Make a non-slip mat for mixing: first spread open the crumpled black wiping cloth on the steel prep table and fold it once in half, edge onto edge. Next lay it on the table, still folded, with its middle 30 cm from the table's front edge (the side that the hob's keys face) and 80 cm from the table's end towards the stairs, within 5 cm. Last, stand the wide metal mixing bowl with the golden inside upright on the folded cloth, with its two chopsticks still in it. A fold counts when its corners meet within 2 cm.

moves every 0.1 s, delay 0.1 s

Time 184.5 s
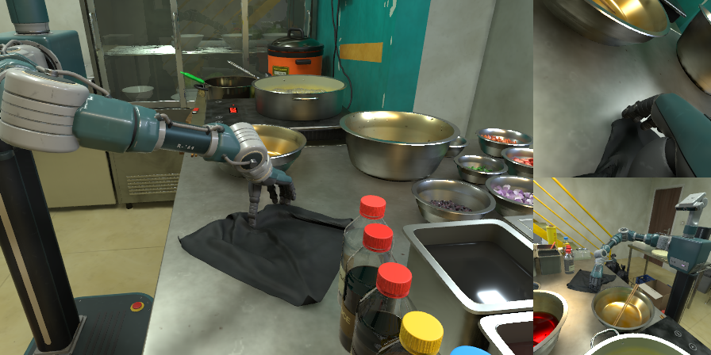C525 R497613440501600501548499588096t515484621i521604625m504611624r487606622l472604603e423536376

Rt500498499i500503498m500503498
R500501502t500497498i500504497m500503497r500504498l500504497
R499502502m499498499l500503498
R499501502500500500500t500500499m500497500
hold
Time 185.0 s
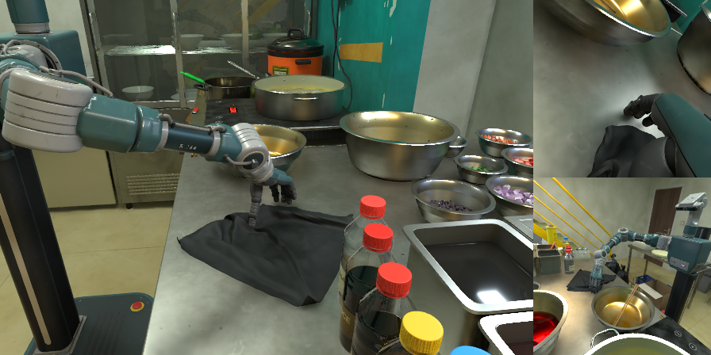C525 R497614441501600501548499588096t515479619i521609622m504615622r487611620l473605602e424536377

Rt501503501l499503498
Rt501503501m500498501
Rt501503501
R498491500498502501500t500503501
R497479497495504503500t500503501l500502498e499484500
R492473493493507504500t500501501
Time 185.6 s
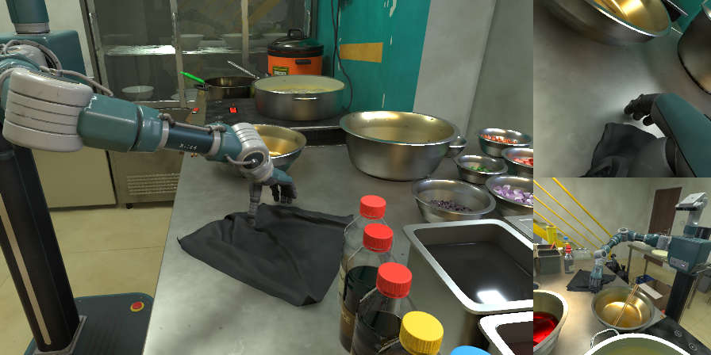C525 R497613441500600500548500588096t515482619i521610621m504611623r487612619l472607601e424535377

R486476490493509505500
R479485486493511505500
R476491484493512505500l499502499
R478500485493511505500e485500490
R483507489495509504500l499503498e490505493
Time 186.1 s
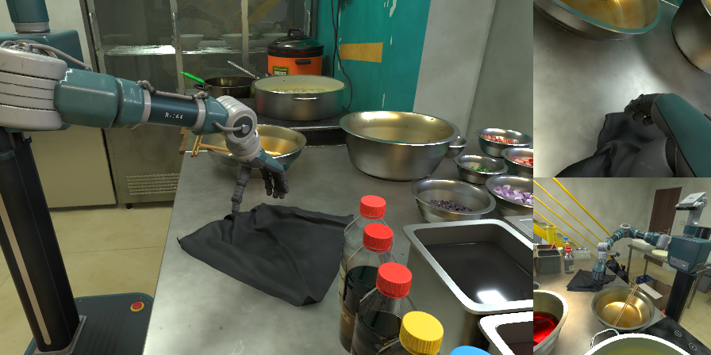C525 R490603434491599489562515577096t515483620i521610621m504611623r487612619l473606601e418527373

R489515494497506503500
R495518498
R498515500l500502499
hold
hold
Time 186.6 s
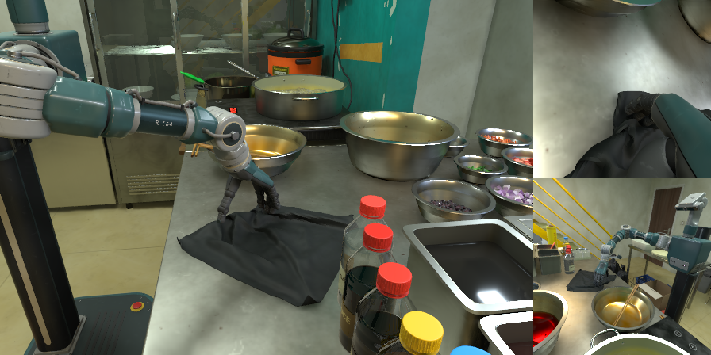C525 R485610431485598485568521571096t515483620i521610621m504611623r487612619l472608600e416530372

Rm500501500
hold
R492501504499496500500m500501500
R483501508499492500500
R476500511499489501500
R474500511500488501500
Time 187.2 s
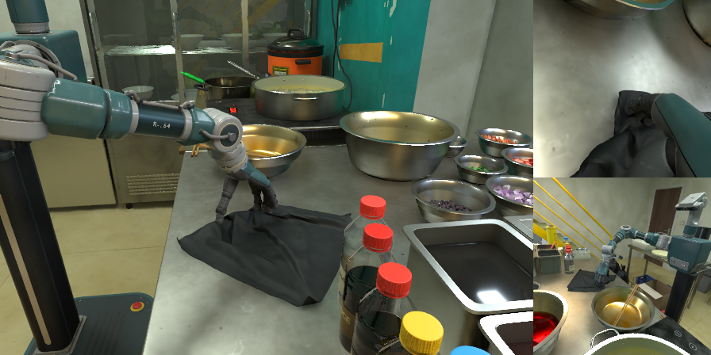C525 R482610432487598484564520574096t515483620i521610621m504612622r487612619l472610599e415530371

R473501509500486501500
R472501506499485501500
R472501501499484501500
R473501497499483501500m501499501
R474501493500482501500
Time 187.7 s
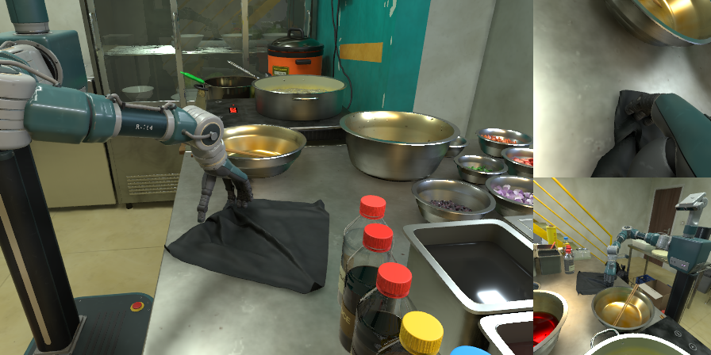C525 R468610435492598481542521588096t515483620i521610621m503613622r487612619l472610599e408532367

R475501490500482501500m501498501
R476501486499483501500
R478501484499484501500
R480501482499485501500
R481501481499485501500m501498501
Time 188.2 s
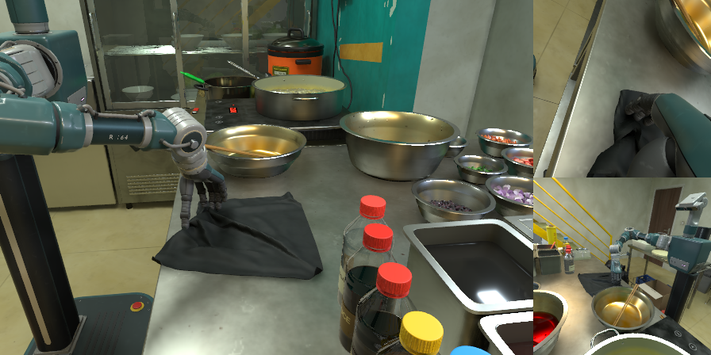C525 R458610429497598480517520596096t515483620i521610621m504612622r487612619l472610599e400535364

R486501486499489500500
hold
R497501499
R499501500m501498500
hold
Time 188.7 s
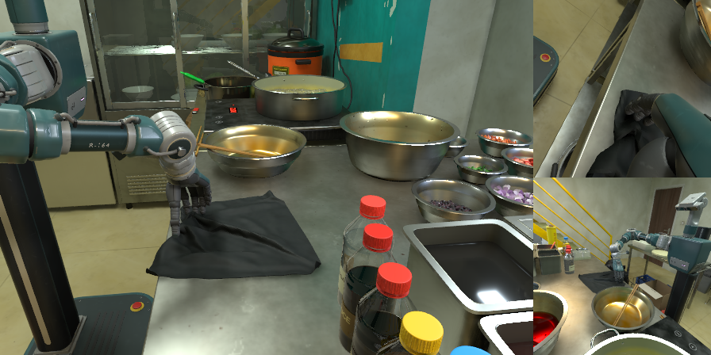C525 R453610424500598480503520598096t515483620i521610621m504611623r487612619l472610599e394536362

R500492499501499501500
R502480499503498501500t500498499i500502500m501500500r500501499
R513477499505498500500m500502500
R526483499506496500500i500502499m499503499r500502499l500501499e516492506
R538493498506495500500t500498499m499503499r500502499l500502498e529488510
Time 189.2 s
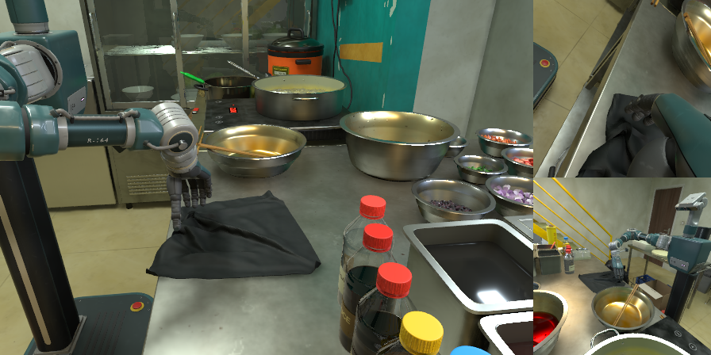C525 R455604423500599484501516599096t515482620i522612621m505611623r487612619l472610599e394536361

R545500497506495500500t500500499m499501500r500501500l500501499
R546505496505495500500t500497498i500503498m500503498r500503498l500503498
R546506496505494500500t500499499i500501499m500501499r500501499l500501500
R546506497505494500500t498496498i500503498m500504497r501503497l500503498
R545508497505495500500t500497499
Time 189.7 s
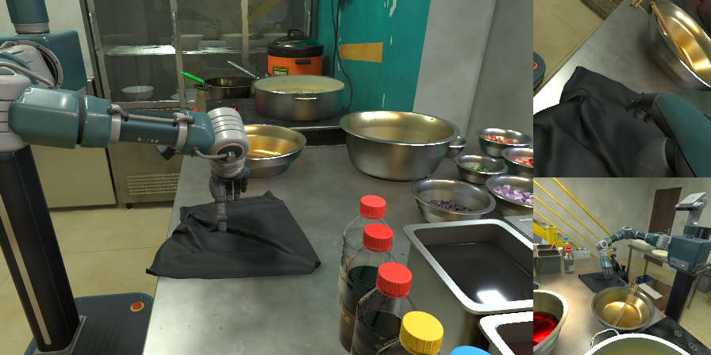C525 R477604422500600495491505599096t515479618i522614619m504615621r487615617l472613596e412532369

R535512498503496500500r500502499e534506524
R521516498502498499500
R508517499
R502518500500500499500
R500513501
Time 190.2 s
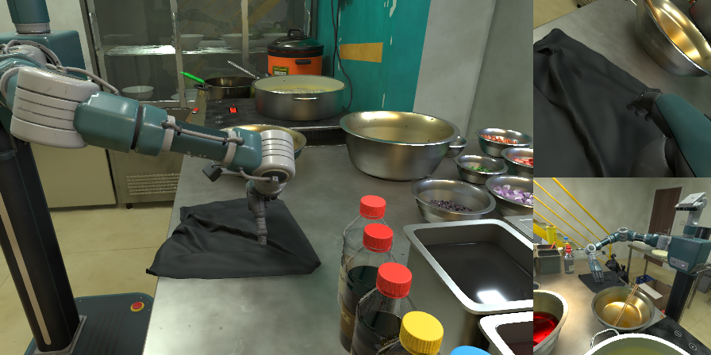C525 R493612421500600501486499599096t515477617i522616618m504618619r487618615l472614595e426536379

R499506501
hold
hold
R492501500t499500499i499501499r500501499l500501499
R485502499t499498497i499503498m500502498r500503498l500503498
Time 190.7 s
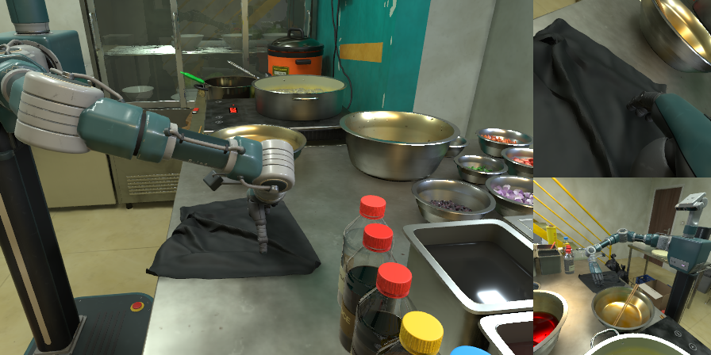C525 R493614421500600501485499599096t515476617i522616618m504618619r487618615l472614595e427537379

R480502498t496496496i500504497m500504497r500504497l500504496
R480502498t500496496i500503498l500503497
R480502498t500494495i500504497m500504496r500503497l500503497
R480502499t504494495m500504496r500503498l499503498
R480502498t506492493i500504497m500504496r500504497l499503497
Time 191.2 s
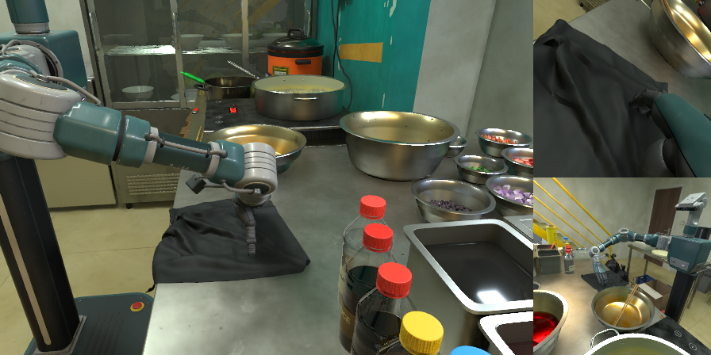C525 R484615419500600500485500599096t510475614i521622614m504623614r487622611l471619591e418537373

R480502498t506493493m500502499
R479500498t502500500m500500501
R477499499t500503503i500497501m500499500r500496503l501497503
R476499499t499510508i500493504m500497501r500495504
R477500498t499501502i500501500m500499501r500501499l500502498
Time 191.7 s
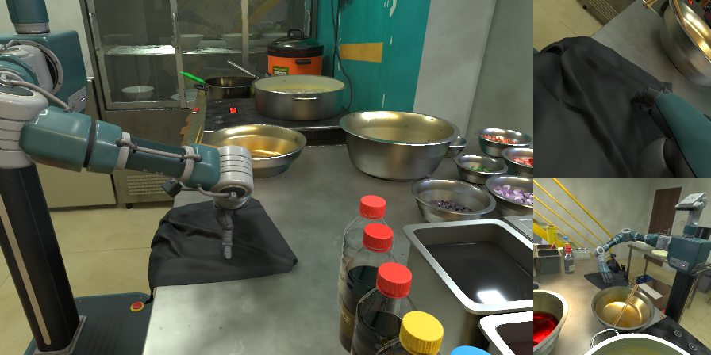C525 R474616418500600501485499599096t516467609i521624612m504626612r487625610l471619590e411537368

R477500498t500503502i500499501m500498501r500499501l500499500
R476501498t501510506i500494503m500496503r500497502l500498502
R476501498m500495503r500495504
R477501498t501507504i500496502m500497502l500498502
R484503499500500501500t502503502i500500501r500498502l500498502
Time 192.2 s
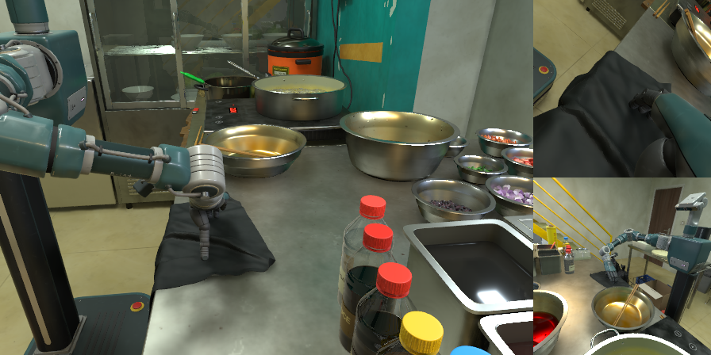C525 R463615417501600500485500599096t513473614i520618615m504622615r487620614l472616593e401538364

Rt502501501r500497502l500498502
Ri501499501m501498502r500496502l500497503e503497500
hold
Rr500497502l500497502
R498504500t501500500i500499501m500498502
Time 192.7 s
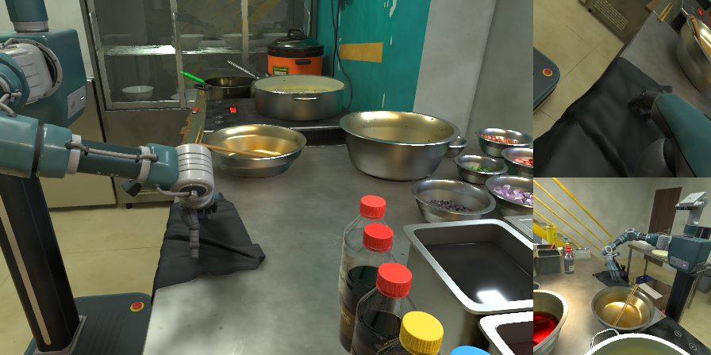C525 R460615417500600500485500599096t514474615i521618616m504621616r487616616l472612597e398537363

hold
hold
Rr500497501
Rl500500501
hold
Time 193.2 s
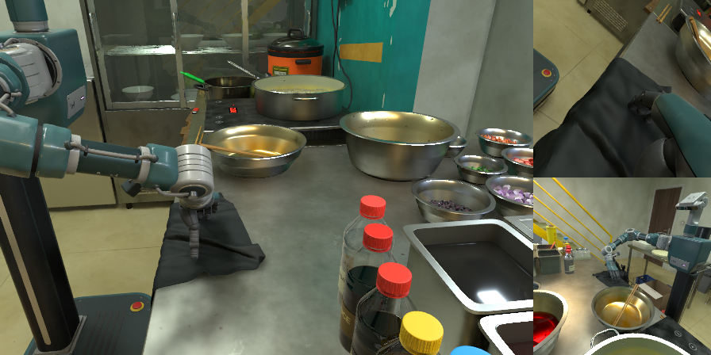C525 R460615417500600501485499599096t514474615i521618617m504621617r487615617l472611598e398537363

hold
hold
hold
hold
hold
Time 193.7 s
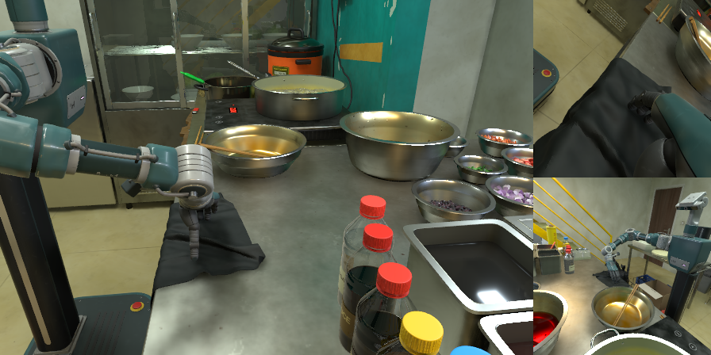C525 R460615417500600501485499599096t514474615i521617617m504621617r487614617l472610598e398537363

hold
hold
hold
hold
hold
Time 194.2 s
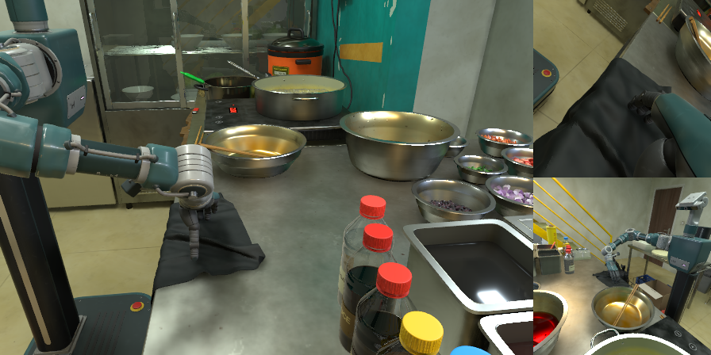C525 R460615417500600501485499599096t514474615i521617617m504620617r487614617l472610598e398537363

hold
hold
hold
hold
hold
hold
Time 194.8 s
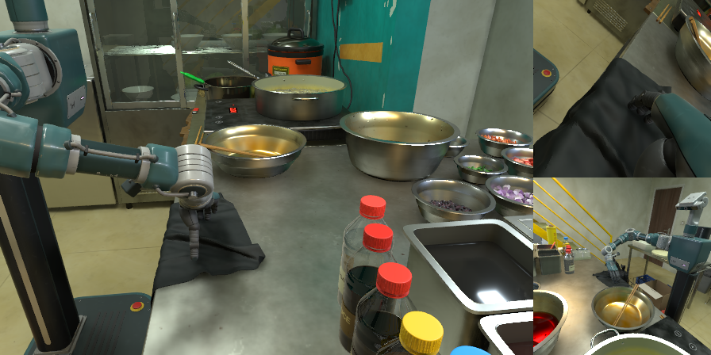C525 R460615417500600501485499599096t514474615i521617617m504620617r487614617l472610598e398537363

hold
R497504500
R493504499
R488504499
R485503498
R487503499m501498501
R501503500
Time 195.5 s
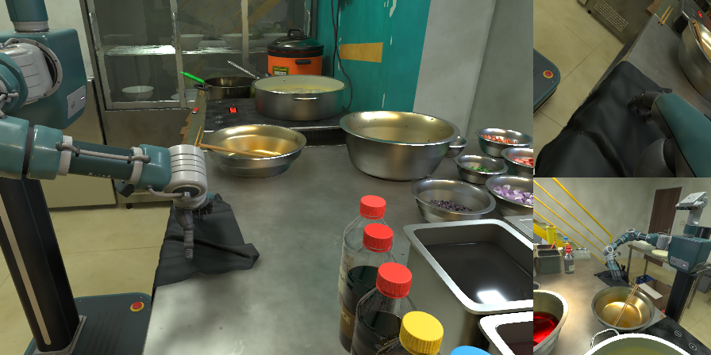C525 R456615417500600501485499599096t514474615i521618617m503620617r487614617l472610598e395537362

R516503502
R526503502499501500500
R528503502
R528502502499501500500
R527502503499501500500
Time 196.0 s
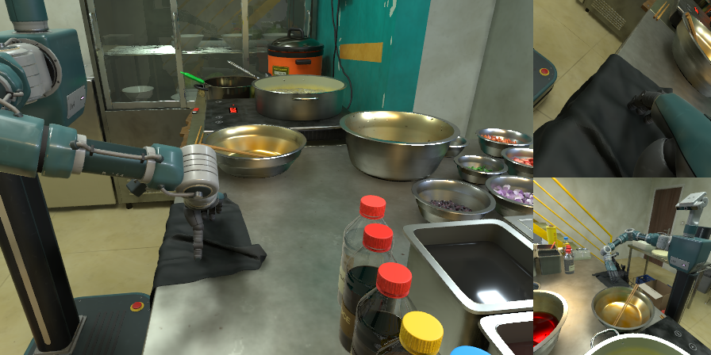C525 R465615417500600501486499599096t516474615i521617617m504620617r488614618l472610598e403537365

R527502503499501500500
R527502503499501500500
R528502503499501500500
R528502503499502500500
R528502502
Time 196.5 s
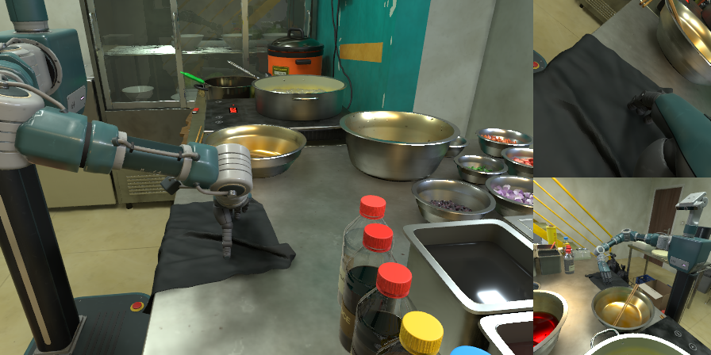C525 R477615418500600501488499599096t516474615i521617617m504620617r488614618l472610598e413538369

R529502502
R529502503499501500500e528494519
R529502503499502500500e528494520
R530502502499502499500e525499521
R530502502
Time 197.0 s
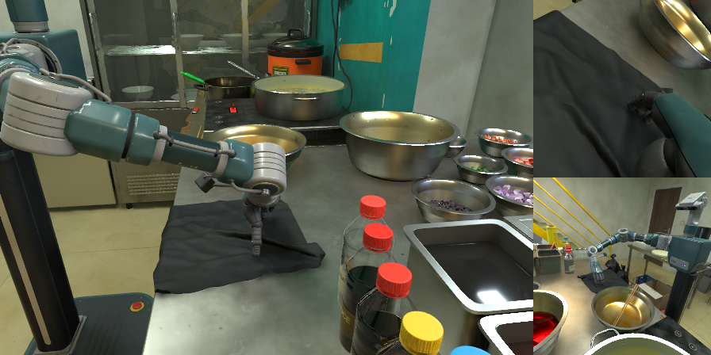C525 R492615419500600501490499600096t516474615i521617617m504620617r488614618l472610598e425537377

R530502502499502500500e523513523
R530502503
R529502503499502500500
R527502503
R517502502
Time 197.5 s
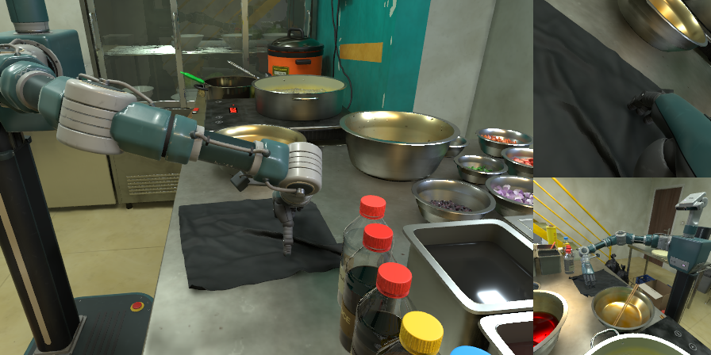C525 R507615420500600501493499600096t516474615i521617617m504620617r488614618l472610598e436541389

hold
hold
hold
hold
R500487502
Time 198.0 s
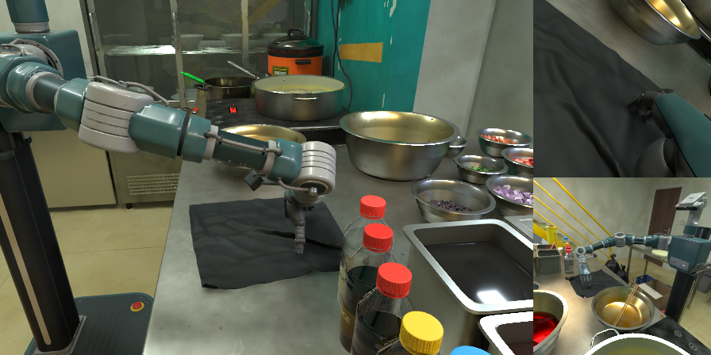C525 R512615420500600501494499600096t516474615i521617617m504620617r487614618l472610598e440543393

R500473502499501500500
R502466502500504499500t499498498i500504497m500503498r500509494l500508493
R502471502501508499500t500494496i500507494m500506495r500508494
R503480501502513500500t500495497i500507495r500508494l500507493
R503487500502517500500r500506495l499505495
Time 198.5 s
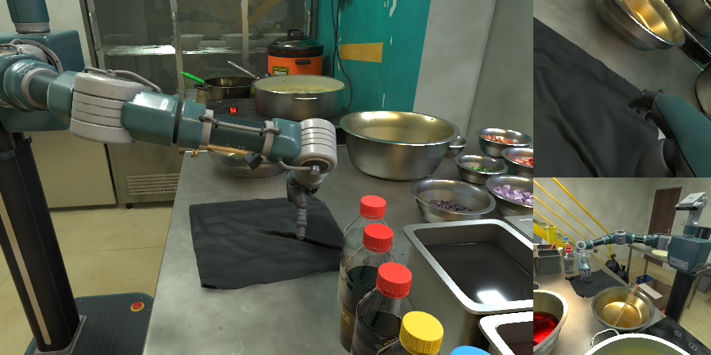C525 R513603420501600501501499600096t515470613i521622613m504623614r487620613l472617592e437537389

R503490499502519499500t500499499
R503490500502519499500r500503498
R503491500502519499500e489492489
R504492500502519499500
R505492499502520498500
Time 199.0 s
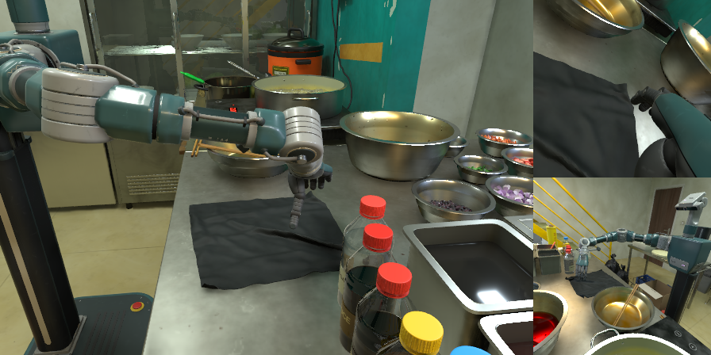C525 R515599420502600504531496595096t515468611i521625611m504625613r487626609l471621588e431535383

R505493499502519498500
R505493498502519499500
R506493498503519499500
R506493497502519499500
R506494497502519499500e493491496
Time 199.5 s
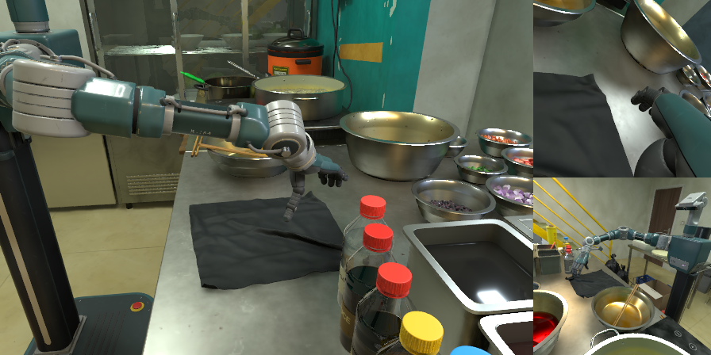C525 R519595419506600506564491577096t515468611i521625611m504625613r487626609l471621588e425531378

R505495497501520498500e495489497
R504497497500520498500e495488498
R503497498500519498500e495490498
R503498499501519499500
R503498499501520499500e498493500
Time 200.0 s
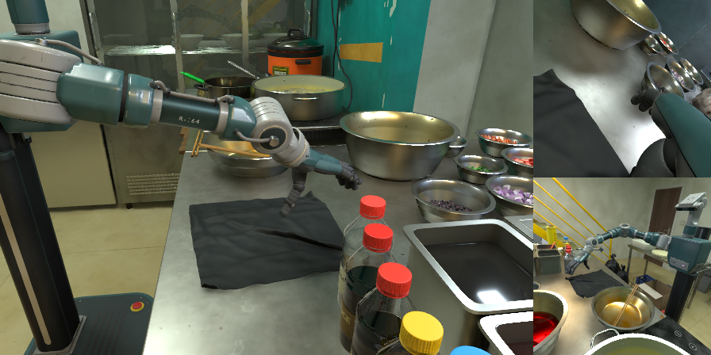C525 R522594417510599505584489553096t515468611i521625611m504625613r487626609l471621588e423526376

R503498499500520499500
R503498498500519498500e501498501
R503498499500519498500
R503499497501520499500e502507500
R504498498501520499500
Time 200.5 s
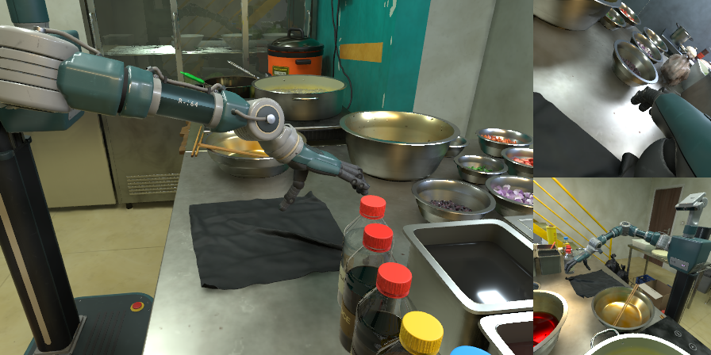C525 R524593415514599502597486522096t515468611i521625611m504625613r487626609l471621588e422522377

R504500497500520498500e505510502
R505499498500519498500e506511503
R504500497500520498500
R504499497500518498500
R503498499500512499500
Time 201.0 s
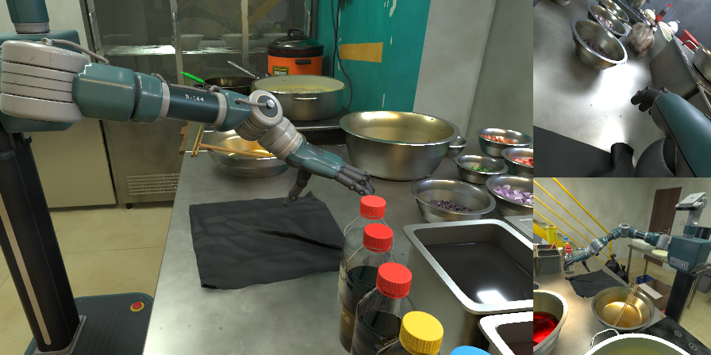C525 R527593413516599497598484487096t515468611i521625611m504625613r487626609l471621588e425527378

R501498500
hold
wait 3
R498500501
hold
R498500501
